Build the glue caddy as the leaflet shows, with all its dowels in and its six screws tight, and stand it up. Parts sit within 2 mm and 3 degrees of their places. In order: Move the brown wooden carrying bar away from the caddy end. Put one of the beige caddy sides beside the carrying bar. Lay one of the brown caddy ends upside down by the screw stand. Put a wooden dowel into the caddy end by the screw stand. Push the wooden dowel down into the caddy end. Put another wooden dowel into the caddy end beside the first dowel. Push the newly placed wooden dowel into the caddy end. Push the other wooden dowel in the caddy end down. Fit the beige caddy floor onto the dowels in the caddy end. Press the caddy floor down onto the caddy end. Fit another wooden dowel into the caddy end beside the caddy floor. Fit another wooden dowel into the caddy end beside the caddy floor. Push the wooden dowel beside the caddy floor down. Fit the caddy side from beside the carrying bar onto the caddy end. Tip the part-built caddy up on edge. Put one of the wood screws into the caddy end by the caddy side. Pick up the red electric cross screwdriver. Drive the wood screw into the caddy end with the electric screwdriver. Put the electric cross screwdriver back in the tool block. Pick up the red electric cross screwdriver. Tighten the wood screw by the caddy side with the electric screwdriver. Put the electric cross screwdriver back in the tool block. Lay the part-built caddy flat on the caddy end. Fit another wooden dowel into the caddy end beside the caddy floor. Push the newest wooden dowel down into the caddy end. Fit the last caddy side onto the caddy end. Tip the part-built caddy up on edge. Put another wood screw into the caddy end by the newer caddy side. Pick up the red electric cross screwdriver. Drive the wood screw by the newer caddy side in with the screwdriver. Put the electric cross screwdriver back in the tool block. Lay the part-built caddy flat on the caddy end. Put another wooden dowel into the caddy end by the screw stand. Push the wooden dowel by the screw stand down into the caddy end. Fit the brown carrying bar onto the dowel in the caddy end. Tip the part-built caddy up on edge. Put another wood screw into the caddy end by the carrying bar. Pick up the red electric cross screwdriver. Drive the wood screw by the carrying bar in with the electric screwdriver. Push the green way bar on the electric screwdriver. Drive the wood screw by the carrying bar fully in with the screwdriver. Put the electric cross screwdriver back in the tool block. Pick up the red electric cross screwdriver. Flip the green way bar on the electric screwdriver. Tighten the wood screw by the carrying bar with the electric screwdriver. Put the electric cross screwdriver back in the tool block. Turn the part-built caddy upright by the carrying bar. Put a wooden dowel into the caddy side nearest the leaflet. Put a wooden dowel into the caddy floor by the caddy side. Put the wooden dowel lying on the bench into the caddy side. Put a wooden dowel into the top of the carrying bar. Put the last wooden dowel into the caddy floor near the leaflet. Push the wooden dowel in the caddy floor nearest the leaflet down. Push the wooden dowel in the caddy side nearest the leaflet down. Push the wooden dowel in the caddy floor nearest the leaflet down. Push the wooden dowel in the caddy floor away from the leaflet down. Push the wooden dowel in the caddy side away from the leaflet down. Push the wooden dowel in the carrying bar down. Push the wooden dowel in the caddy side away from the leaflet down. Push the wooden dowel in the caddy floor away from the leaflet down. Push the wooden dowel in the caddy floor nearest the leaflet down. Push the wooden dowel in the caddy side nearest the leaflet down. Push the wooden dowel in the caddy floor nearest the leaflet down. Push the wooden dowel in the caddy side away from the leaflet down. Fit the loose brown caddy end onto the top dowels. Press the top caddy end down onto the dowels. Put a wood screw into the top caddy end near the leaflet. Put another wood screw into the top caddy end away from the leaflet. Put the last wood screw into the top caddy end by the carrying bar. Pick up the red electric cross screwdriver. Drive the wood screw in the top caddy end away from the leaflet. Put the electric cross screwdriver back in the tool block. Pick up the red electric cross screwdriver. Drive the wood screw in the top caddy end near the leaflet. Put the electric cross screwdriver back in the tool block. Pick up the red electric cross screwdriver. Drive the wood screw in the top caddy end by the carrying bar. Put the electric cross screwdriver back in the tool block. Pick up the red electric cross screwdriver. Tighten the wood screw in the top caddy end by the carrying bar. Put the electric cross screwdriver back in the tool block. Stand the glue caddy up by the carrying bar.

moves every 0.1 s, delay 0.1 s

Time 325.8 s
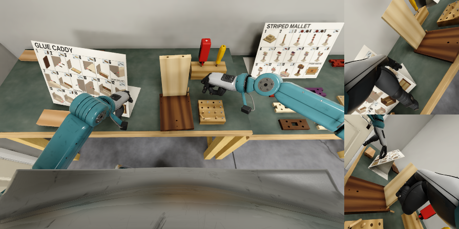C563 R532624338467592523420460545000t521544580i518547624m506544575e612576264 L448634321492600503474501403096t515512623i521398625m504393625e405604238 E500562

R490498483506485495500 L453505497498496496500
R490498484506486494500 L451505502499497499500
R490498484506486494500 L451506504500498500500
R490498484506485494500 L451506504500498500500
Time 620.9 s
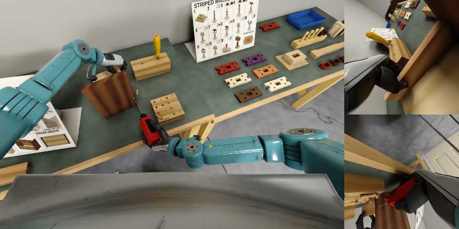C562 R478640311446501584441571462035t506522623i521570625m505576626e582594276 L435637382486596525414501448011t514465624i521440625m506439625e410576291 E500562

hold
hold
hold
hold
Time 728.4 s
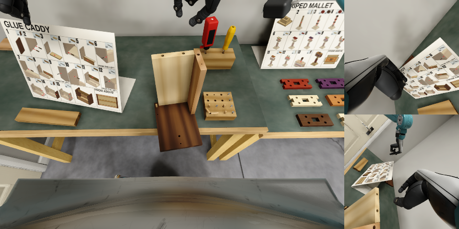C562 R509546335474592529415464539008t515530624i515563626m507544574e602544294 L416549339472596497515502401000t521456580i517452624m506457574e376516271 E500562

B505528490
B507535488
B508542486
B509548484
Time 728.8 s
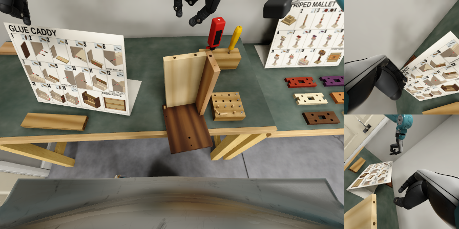C562 R506546331474592528415464538008t515530624i515563626m507544574e601544291 L413549335472596497516502401000t521456580i517452624m506457574e375516265 E500562

B510554482
B510558480
B511562479
B512564478
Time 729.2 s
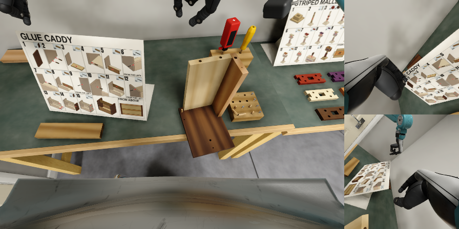C562 R503546331474592529415464538008t515530624i515563626m507544574e600545290 L410550335472596497515502401000t521456580i517452624m506457574e374516265 E500562

B513566478
B513567477
B513567477
B513566478
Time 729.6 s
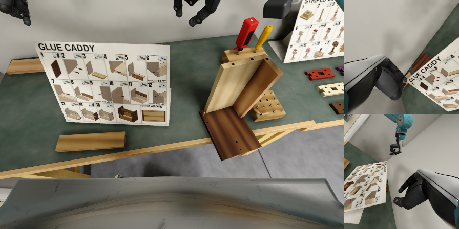C562 R504547335474592528415464538008t515530624i515563626m507544574e601545295 L411551339472596497515502401000t521456580i517452624m506457574e375517269 E500562

B512563479
B511560479
B510556481
B510551483
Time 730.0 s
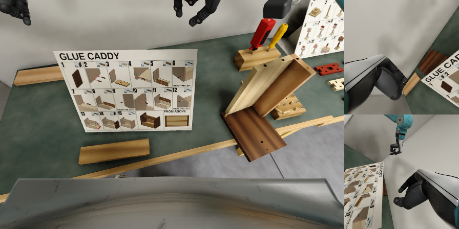C562 R506547335474592529415464539008t515530624i515563626m507544574e602546294 L413551339472596497515501401000t521456580i517452624m506457574e376517270 E500562

B509546484
B507539486
B505532489
B504525492
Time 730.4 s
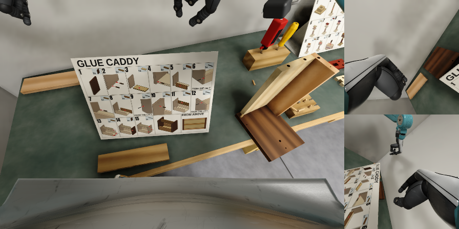C562 R507546336474592529415464539008t515530624i515563626m507544574e601544294 L414549341472596497514501401000t521456580i517452624m506457574e374516273 E500562

B503517494
B502508497
hold
hold
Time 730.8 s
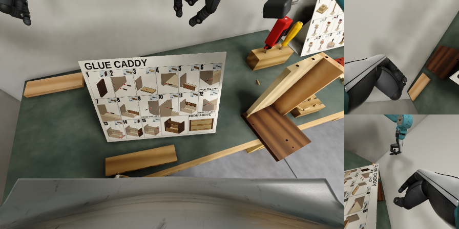C562 R506550336474592528415464538008t515530624i515563626m507544574e600548295 L413553339472596497516501401000t521456580i517452624m506457574e374519270 E500562

hold
hold
hold
hold
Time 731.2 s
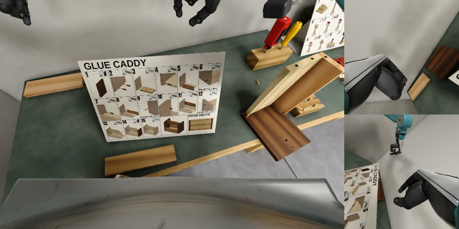C562 R509548338474592528415464538008t515530624i515563626m507544574e603546298 L416552341472596497516502401000t521456580i517452624m506457574e377518272 E500562

hold
Lt500500502i500497501
Lt499502518i499483504m499499511
Lt497519538i500463504m498487533
Lt495542540i502454500m498456547
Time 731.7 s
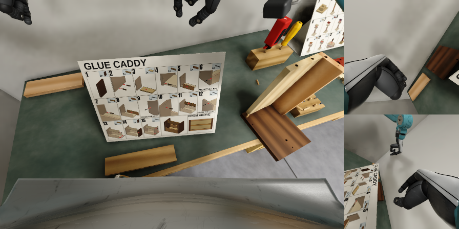C562 R509548338474592528415464538008t515530624i515563626m507544574e603546298 L416552341472596497516502401000t520459600i516435628m505455589e377518272 E500562

Lt495552524i505460496m499443537
Lt497537506i504475495m500452516
Lt499519498m500475502
hold
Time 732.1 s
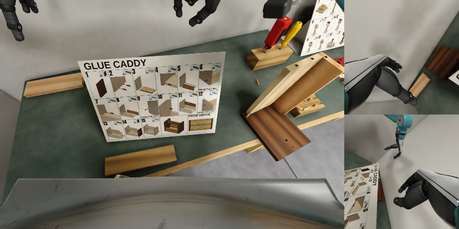C562 R509548338474592528415464538008t515530624i515563626m507544574e603546298 L416552341472596497516502401096t515509624i521397625m504397626e377518272 E500562

Lt500503499
E509493
E532474
E558451
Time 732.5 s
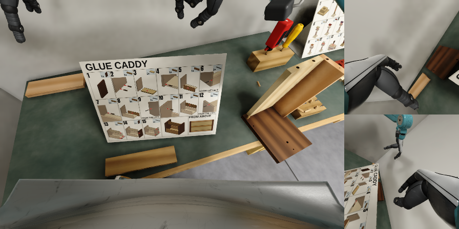C562 R509548337474592528415464538008t515530624i515563626m507544574e603546297 L417552341472596497515502401096t515512623i521396625m504394626e377518273 E502560

E574437
E567443
E543464
hold
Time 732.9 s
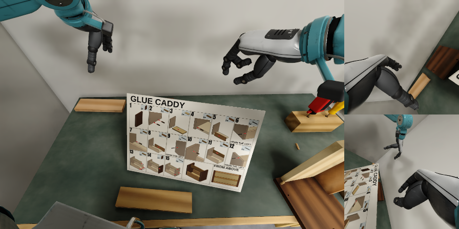C547 R535550327482592534428464560008t515530624i515563626m507544574e615548263 L447553356472596505489502401096t515512623i521396625m504394626e390520300 E519546

hold
hold
hold
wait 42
L493504505
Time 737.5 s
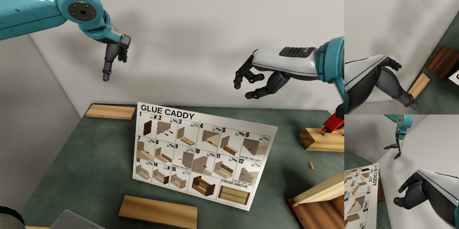C545 R543551323485592536433464565008t515530624i515563626m507544574e618549254 L457555358473596507481502402096t515512623i521396625m504394626e397521307 E520545

L486509511
L480515517500499501500
L476519521
L474520523500499501500
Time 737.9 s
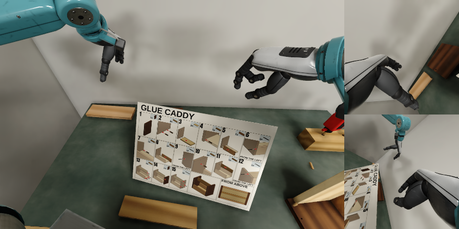C545 R543551323485592536433464565008t515530624i515563626m507544574e618549254 L452558362472596506482501402096t515512623i521396625m504394626e394524306 E520545

L473520522500498501500
L473519522
L472519523501499501500
L472520522500499501500
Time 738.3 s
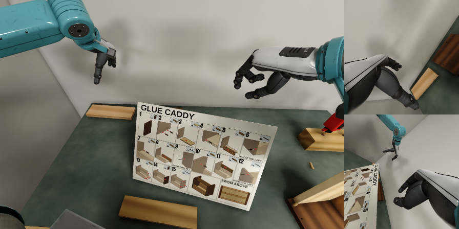C545 R543551323485592536433464565008t515530624i515563626m507544574e618549254 L439568373471595505484501401096t515512623i521396625m504394626e390530303 E520545

L474521521500499501500
L478523520501499501500e498504499
L481525518501499501500
L483527517500499501500
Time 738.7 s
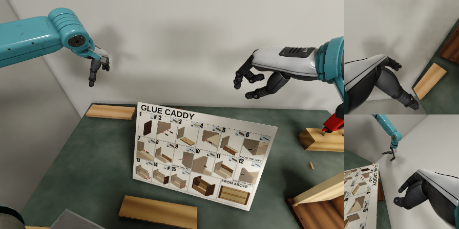C545 R543551323485592536433464565008t515530624i515563626m507544574e618549253 L428577382469595505486501401096t515512623i521396625m504394626e389532302 E520545

L485531516500499501500
L488534515
L491536514501499500500
L493537511
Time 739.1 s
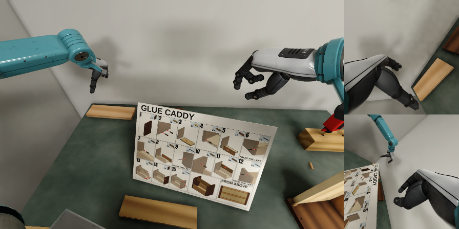C545 R543552323485592536433464565008t515530624i515563626m507544574e618550253 L423592389468595504487500401096t515512623i521396625m504394626e392537305 E520545

L494538509500499501500
L494539509500499501500e510509509
L495540509e511509510
L496540511501499500500
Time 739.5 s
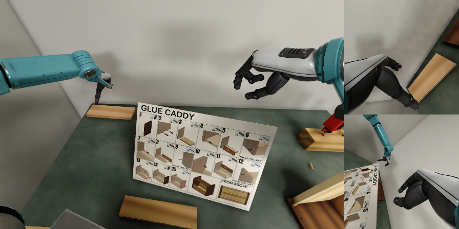C545 R544552323485592536433464565008t515530624i515563626m507544574e618550253 L420606393467594503488500401096t515512623i521396625m504394626e395540308 E520545

L497539512501499501500
L497533510
L497526506
L498518503500500500500
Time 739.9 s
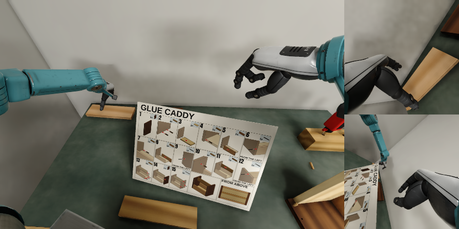C545 R543551323485592536433464565008t515530624i515563626m507544574e618549253 L418622397466594504490500401096t515512623i521396625m504394626e401546312 E520545

L499511502
L500505502
hold
L500500500
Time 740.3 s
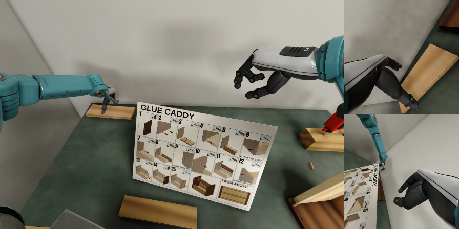C545 R543551323485592536433464565008t515530624i515563626m507544574e618549254 L418627398466594503490500401096t515512623i521396625m504394626e403549314 E520545

hold
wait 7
L500504501
L500509501
L500514501
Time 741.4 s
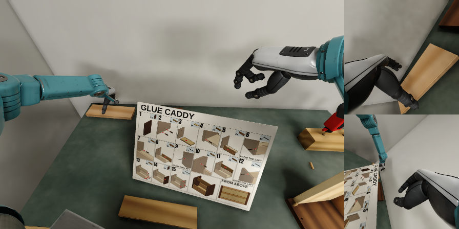C545 R543551323485592536433464565008t515530624i515563626m507544574e618549254 L417629399466594503490500401096t515512623i521396625m504394626e404549314 E520545

L499517501
L500519501
L500518500
L500515500
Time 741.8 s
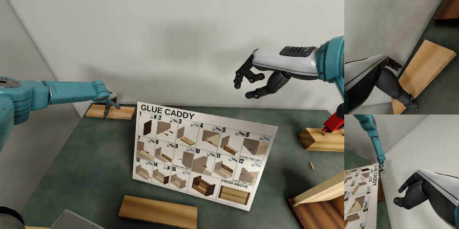C545 R543551323485592536433464565008t515530624i515563626m507544574e618549254 L417637399466594503490500401096t515512623i521396625m504394626e407554315 E520545

L500512500
L499509500
L499505500
L500502500
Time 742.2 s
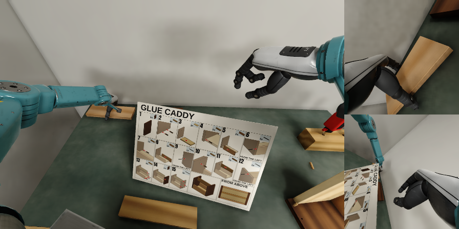C545 R543551323485592536433464565008t515530624i515563626m507544574e618549254 L417641399466594503490500401096t515512623i521396625m504394626e409556315 E520545

L500501500
hold
hold
Lt500493502i500502501m500502500
Lt500490502i500505501m500504500
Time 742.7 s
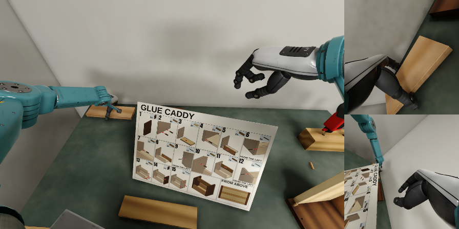C545 R543551323485592536433464565008t515530624i515563626m507544574e618549254 L417641399466594504490500401096t515512623i521396625m504394626e409556315 E520545

Lt500491501
Li500505500m500504500
Lt500497500i500504500m500504500
Lt500496500i500504500m500504500
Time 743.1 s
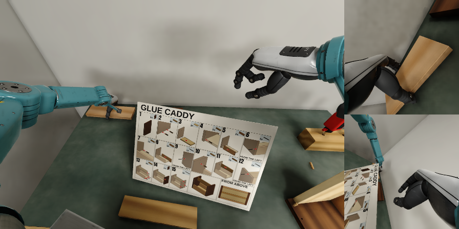C545 R543551323485592536433464565008t515530624i515563626m507544574e618549254 L417641399466594504490500401086t515502624i521402626m504399626e409556315 E520545

Lt500495500i500504500m500504500
Li500504500m500504500
Lt500501500i501504500m500504500
Li501500500m500504500
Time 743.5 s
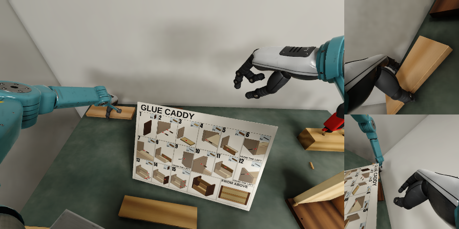C545 R543551323485592536433464565008t515530624i515563626m507544574e618549254 L417641399466594504490500401079t515500624i521406625m504406626e409556315 E520545

Lm500505500
Li500499500
Lt500483501i500511501m500505500
Lt502463497i499524500m500511499
Lt503447489i499536497m500518498
Li500535496m500519497
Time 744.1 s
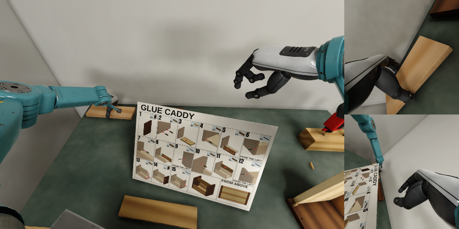C545 R543551323485592536433464565008t515530624i515563626m507544574e618549254 L417641399466594504490500401074t515496625i520408626m504407626e409556315 E520545

R500496500e498498500 L500497500t503450488i500536495m501520497e501500498
R500489499e496495500 L500490500e500500494
R499481499e495488499 L501481500e499496492
R499476499e494484500 L500474500e498493491
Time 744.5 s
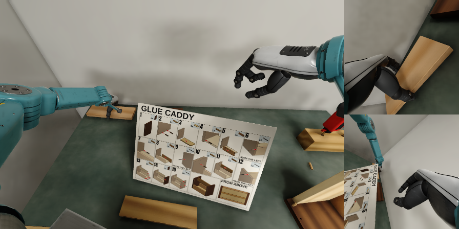C545 R544550323485592536433464565008t515530624i515563626m507544574e617550253 L418640399466594504489500401073t515496625i521408626m505408625e409558314 E520545

R500473499e494482500 L500470500501500500500e497490491
R500475500e495481499 L500473500e500488492
R500477500e495481498 L500476500e503487494
R501479500e496481498 L500478500e505487495
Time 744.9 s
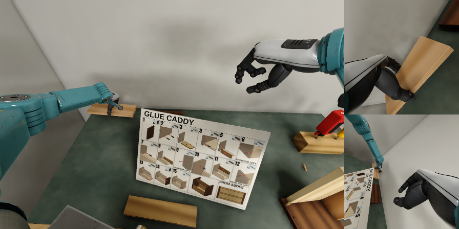C546 R544549324485592536433464565008t515530624i515563626m507544574e615551254 L418639401466594504489501401073t515496625i521409626m505408625e409563312 E520545

R501478500e496481498 L501478500e505487495
R500479500e496481498 L500478500e506487496
R500480500e496482498 L500479500e507488496
R500483501e496485497 L501483500e509490496
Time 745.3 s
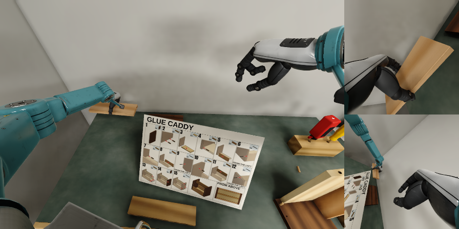C545 R539548330485592535433464564008t515530624i515563626m507544574e609551260 L413638406466594504490501400073t515496625i521409626m505408625e407566314 E520545

R500490501e496491498 L501490500e509496496
Re498498500 L500497500500500501500e506502497
Le502504499
L500499500500500500500
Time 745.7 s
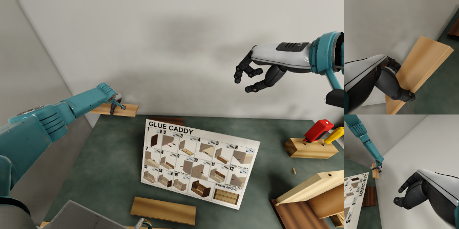C545 R545553334485592535432464564008t515530624i515563626m507544574e613558263 L418644408466594503491500400073t515496625i521409626m505408625e416575316 E520545

hold
hold
hold
hold
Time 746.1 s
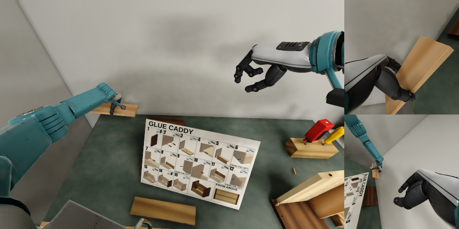C545 R546551331484592535432464564008t515530624i515563626m507544574e615555261 L419641405466594503491500400073t515496625i521409626m505408625e417572313 E520545

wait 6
Lt504449488i499534496m499519498
hold
hold
hold
hold
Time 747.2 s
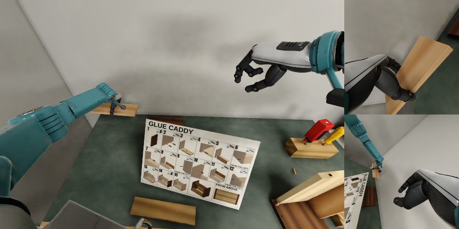C545 R546551331484592535432464564008t515530624i515563626m507544574e615555261 L419641405466594503491500400073t516496625i521409626m504408625e417572313 E520545

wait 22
L500499493500500499500
L499499484499500498500
L497499473499500497500
L496498466500500496500
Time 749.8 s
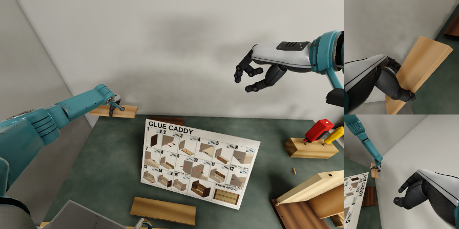C545 R546551331484592535432464564008t515530624i515563626m507544574e615555261 L419641400468595503491500400073t516496625i521409626m504408625e413572310 E520545

L496498462499500495500
L496499462499500495500
L496499462499500495500
L494499461499500495500
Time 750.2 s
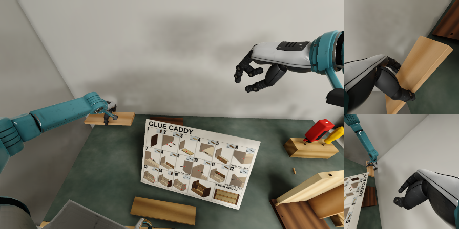C545 R546551331484592535432464564008t515530624i515563626m507544574e615555261 L418641382475597503491500400073t516496625i521409626m504408625e394569297 E520545

L495499461499500495500t502449488m501519498
L496499461499500495500
L496499461498500495500
L495498462498500496500
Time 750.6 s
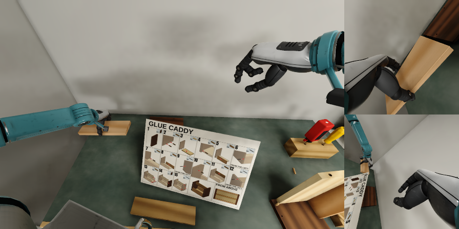C545 R546551331484592535432464564008t515530624i515563626m507544574e615555261 L416641366482598502491500400073t515496625i521409626m505408626e384560288 E520545

L495497461499500496500
L496496461499500495500
L495497461499500495500
L495498462499500495500
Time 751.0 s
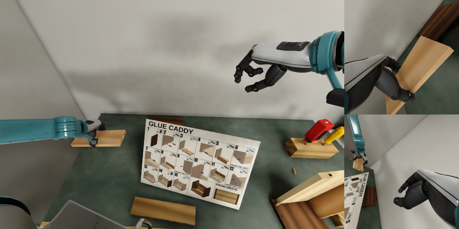C545 R546551331484592535432464564008t515530624i515563626m507544574e615555261 L415639349488599501490500400073t514496625i522409626m505408626e378547282 E520545

L495499462498500495500
L495499463499500496500
L496499468499500496500
L498500475t505450489
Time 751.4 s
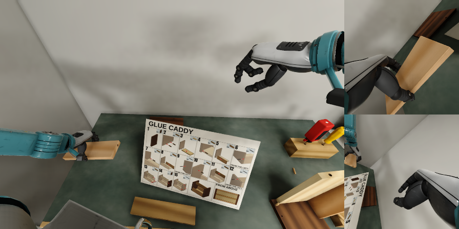C545 R546551331484592535432464564008t515530624i515563626m507544574e615555261 L413639333495600500490500400073t514496625i522409626m505408626e376536280 E520545

L499500483499500498500
L499499489
L499499495
hold
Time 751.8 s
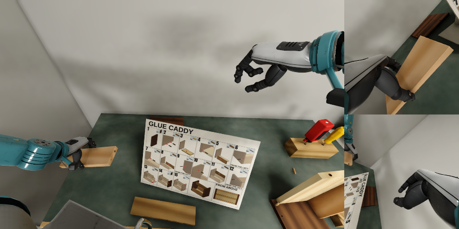C545 R546551331484592535432464564008t515530624i515563626m507544574e615555261 L413639328496600500490499401073t515496625i522409626m505408626e376533279 E520545

hold
hold
B499495502
B498488504
